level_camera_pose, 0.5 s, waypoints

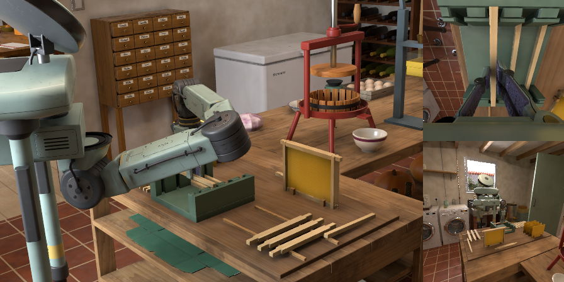R -86 651 1695, 0 100 0, 78 0 63, 11. Base. Camera 1583, -2 31 95, 100 5 0
R478663674500600500578500563011 B500500500

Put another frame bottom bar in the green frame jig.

R478664674500600500578500563000
